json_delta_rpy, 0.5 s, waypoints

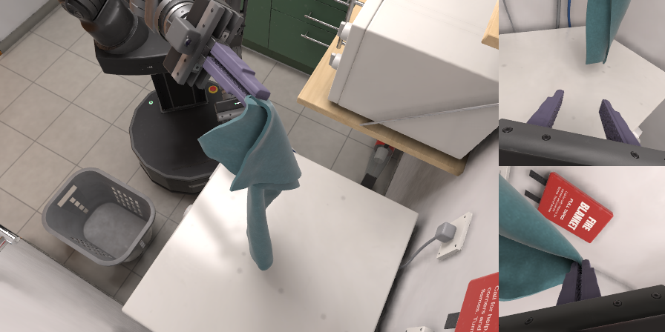R 771 84 1453, 93 33 12, -32 63 71, 4. L 587 132 955, 85 0 -53, 0 -100 0, 60. Camera 1028 4 1810, -42 13 -90, 27 96 1

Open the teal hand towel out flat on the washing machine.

{"right": {"position": {"x": -0.1, "y": -1.2, "z": 1.0}, "rotation": {"roll": -0.2, "pitch": -0.4, "yaw": 0.5}, "grip": 0.00}, "left": {"position": {"x": -0.4, "y": -1.1, "z": 0.1}}}
